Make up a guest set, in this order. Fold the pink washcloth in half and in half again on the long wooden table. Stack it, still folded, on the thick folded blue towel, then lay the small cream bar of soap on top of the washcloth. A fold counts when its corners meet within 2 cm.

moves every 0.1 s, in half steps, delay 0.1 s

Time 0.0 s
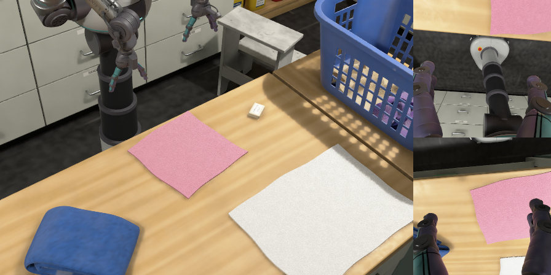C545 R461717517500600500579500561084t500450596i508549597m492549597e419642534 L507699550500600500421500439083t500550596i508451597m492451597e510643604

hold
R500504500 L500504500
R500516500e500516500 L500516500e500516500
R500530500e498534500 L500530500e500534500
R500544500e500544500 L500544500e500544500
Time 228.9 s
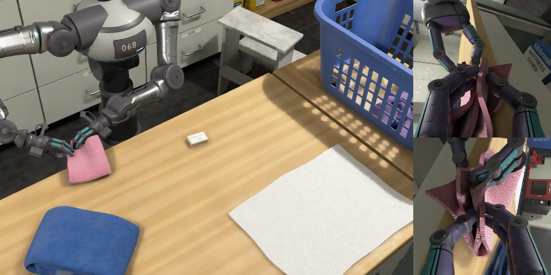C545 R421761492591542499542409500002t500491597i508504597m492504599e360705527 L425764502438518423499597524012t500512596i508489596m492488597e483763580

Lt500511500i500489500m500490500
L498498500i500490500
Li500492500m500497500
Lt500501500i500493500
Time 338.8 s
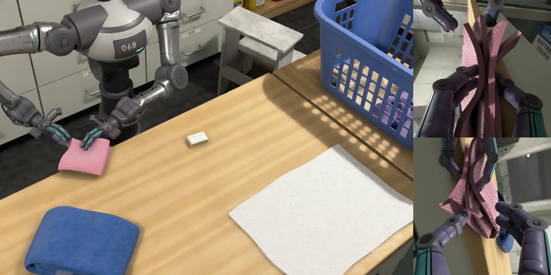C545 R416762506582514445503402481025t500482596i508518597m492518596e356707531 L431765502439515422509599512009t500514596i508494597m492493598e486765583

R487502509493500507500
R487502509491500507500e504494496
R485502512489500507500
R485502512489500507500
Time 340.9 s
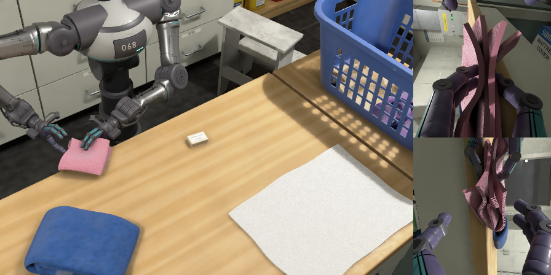C545 R414767507581514443511401492060t500464596i508535597m492535597e357711529 L431765502439515422509599512009t500514596i508494597m492493598e486765583

R517500490
R515500490
R515498488
R515498488
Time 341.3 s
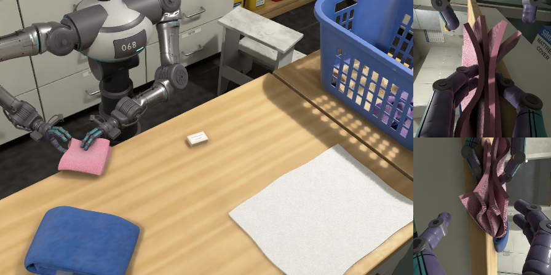C545 R417767505581514443511401492060t500464596i508535597m492535597e357712529 L431765502439515422509599512009t500514596i508494597m492493598e486765583

R517498490
R517498488
R517496488
R517496488
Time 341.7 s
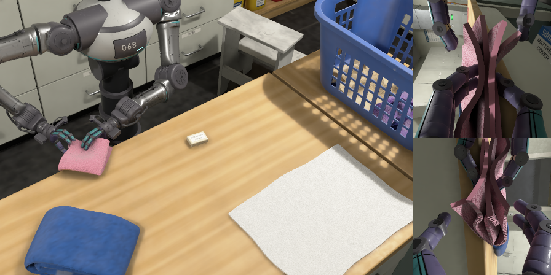C545 R421767502581514443511401492060t500464596i508535597m492535597e357713528 L431765502439515422509599512009t500514596i508494597m492493598e486765583

R515494490
R513494491
R510496495
R504500498
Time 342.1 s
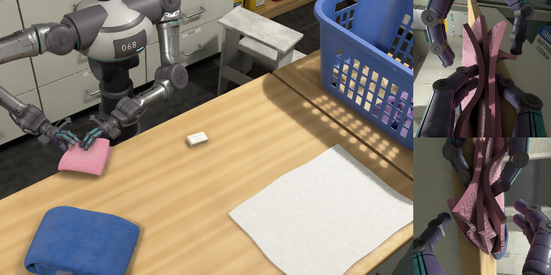C545 R424766500581514443511401492060t500463596i508535597m492535597e357714528 L431765502439515422509599512009t500514596i508494597m492494598e486765583

R500500500
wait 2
R498502502t500497500i500504500m500504500
R496506502t500493500i500507500m500507500
R494508503
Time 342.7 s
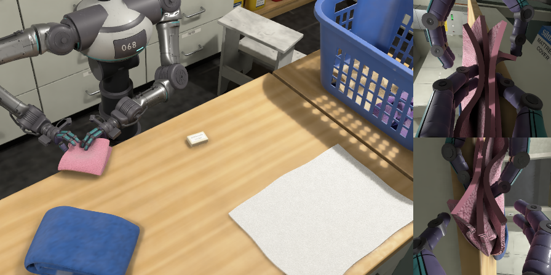C545 R423766501581514443511401492064t500462596i508537597m492537597e357715528 L431765502439515422509599512009t500514596i508494597m492493598e486765583

R494508503i500504500m500504500
R498508502t500499500
hold
R504504498
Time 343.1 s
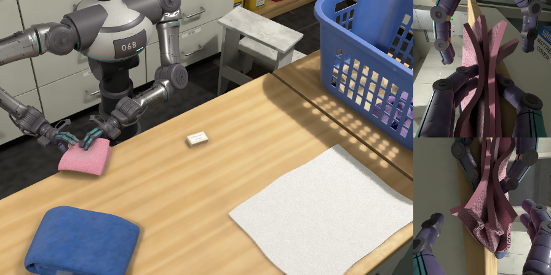C545 R423768501581514443511401492074t500457596i508542597m492542597e357716528 L431765502439515422509599512009t500514596i508494597m492493598e486765583

R506502497
R506500497
hold
hold
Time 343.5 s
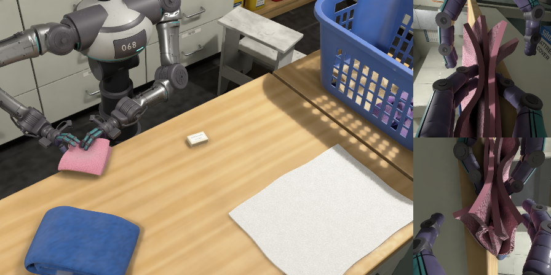C545 R424769500581514443511401492074t500457596i508542597m492542597e358717527 L431765502439515422509599512009t500514596i508494597m492493598e486765583

hold
Rt500505500i500497500m500496500
R502500498t500506500i500495500m500495500
R504500498m500495500
R504498498i500495500m500495500
R504496498t500502500i500495500m500495500
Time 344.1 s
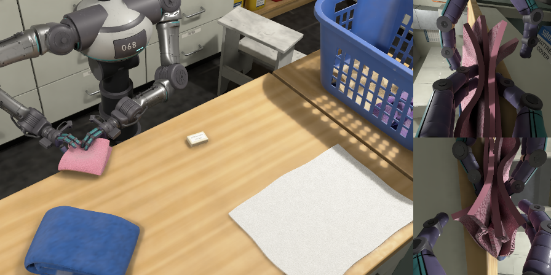C545 R424768500581514443511401492063t500463596i508537597m492537597e358717527 L431765502439515422509599512009t500514596i508494597m492493598e486765583

Ri500495500m500495500
R502494500t500502500i500495500m500495500
R500494502t500503500i500495500m500495500
R500494502t500504500i500495500m500495500
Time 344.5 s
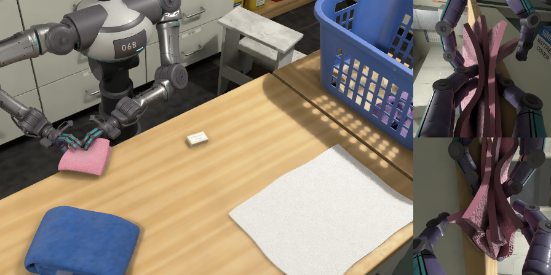C545 R424768500581514443511401492056t500464596i508532597m492531597e358716527 L431765502439515422509599512009t500514596i508494597m492493598e486765583

R500494500t500504500i500495500m500495500
R500494500t500504500i500495500m500495500
R498494502t500504500i500495500m500495500
Rt500504500i500495500m500495500
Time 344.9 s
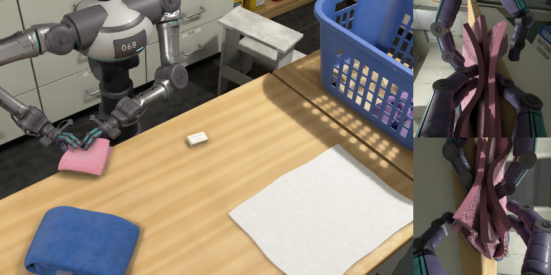C545 R424767500581514443511401492046t500469596i508526597m492526597e357715528 L431765502439515422509599512009t500514596i508494597m492494598e486765583

R498496500t500504500i500495500m500495500
R498496502t500504500i500495500m500495500
R496496502t500505500i500495500m500495500
R496498502t500505500i500495500m500495500
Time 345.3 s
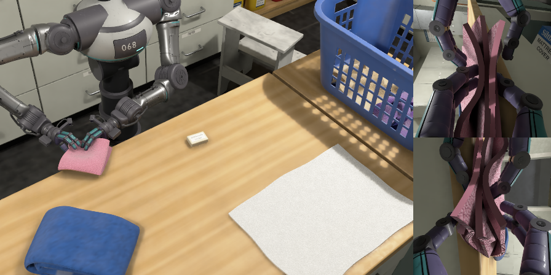C545 R424766500581514443511401492036t500473596i508521597m492520597e357714528 L431765502439515422509599512009t500514596i508494597m492494598e486765583

R496498502t500505500i500495500m500495500
R496498502t500505500i500495500m500495500
R496498502t500505500i500495500m500495500
R498500502t500505500i500495500m500495500
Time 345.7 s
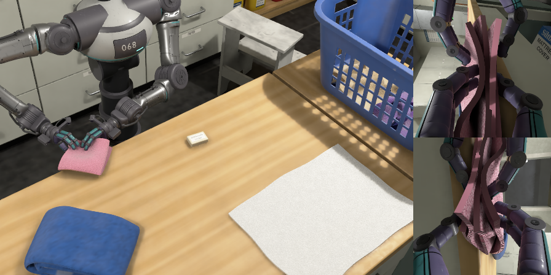C545 R423765501581514443511401492024t500479596i508514597m492514597e357714528 L431765502439515422509599512009t500514596i508494597m492494598e486765583

R498502502t500505500i500495500m500495500
R498502502t500505500i500495500m500494500
R498502502t500505500i500495500m500494500
R498502502t500506500i500494500m500494500
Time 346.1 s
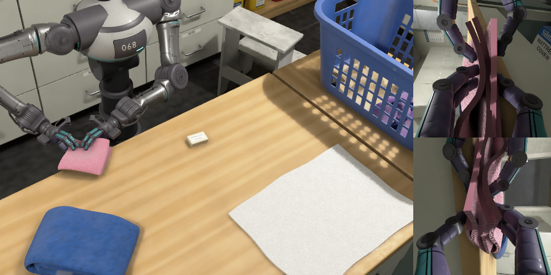C545 R423766501581514443511401492017t500482596i508510597m492510597e357714528 L431765502439515422509599512009t500514596i508494597m492494598e486765583

R498502502t500506499i500494499m500493499
Rt500507499i500493499m500492499
Rt500508499i500493499m500491499
R500500500t500503499i500492499m500491498
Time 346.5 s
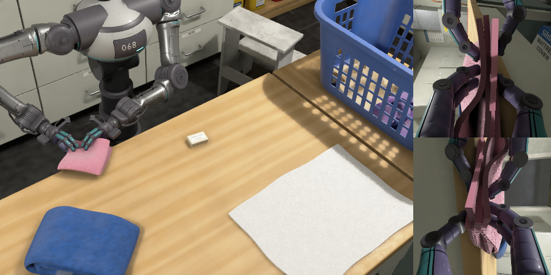C545 R422766501581514443511401492012t500484597i508507598m492507599e357714528 L431765502439515422510599512009t500514596i508494597m492493598e486765583

Rt500505498i500495498m500494497
Rt500514495i500490495m500488494
Rt500522490i500485492m500483491
Rt500525488i500482490m500480489
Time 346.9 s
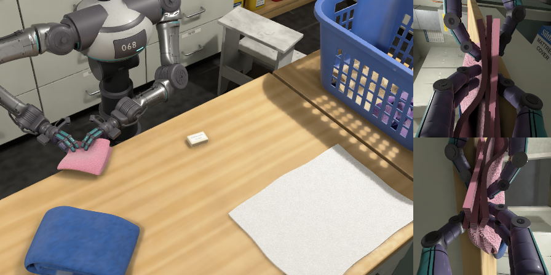C545 R422766501581514443511401492009t500485597i508506598m492506598e357714528 L431765502439515422510599512009t500514596i508494597m492494598e486765583

hold
hold
Li500514493
Lt500487494i500508495m500510494
Lt500497498i500496499m500497498
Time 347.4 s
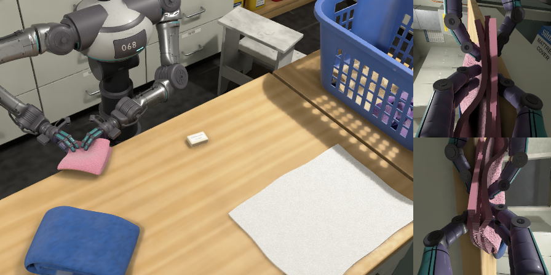C545 R422766501581514443511401492008t500487597i508506598m492506598e357714528 L431765502439515422509599512010t500515596i508494597m492493598e486765583

Lt500504499i500488499m500489498
Lt500505500i500487500m500488499
Lt500505500i500489500m500490499
Li500495500m500495500
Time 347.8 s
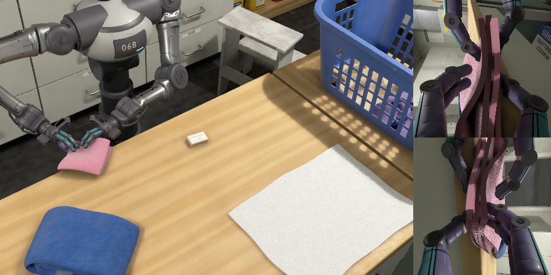C545 R422766501581514443511401492008t500487597i508505597m492506598e357714528 L431765502439515422509599512027t500520596i508482597m492482597e486765583

Lm500499500
Lt500499500
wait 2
L515500523
L529500541
L537500544
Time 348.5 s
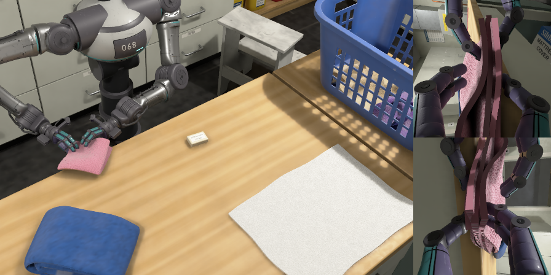C545 R422766501581514443511401492008t500487597i508505597m492506598e357714528 L433765505439515422509599512029t500521596i508480597m492480597e489767587

L538498538
L542490536504500498500
L546480535508498495500
L548468535509498493500
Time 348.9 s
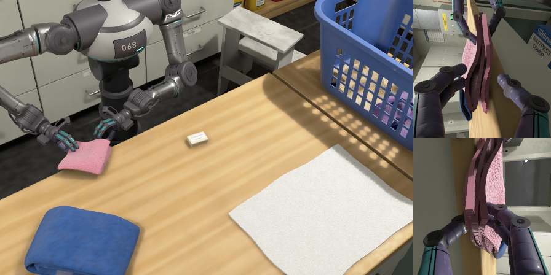C545 R422766501581514443511401492008t500487597i508505597m492506598e357714528 L442764513439517423511598514029t500520596i508480597m492480597e497769594

R500498500 L552458535513496491500e536494516
R500488500502502504500 L562450538517496486500e543486509
R500478500505502508500 L569446541521494486500
R502476498505500510500 L577444540521490486500
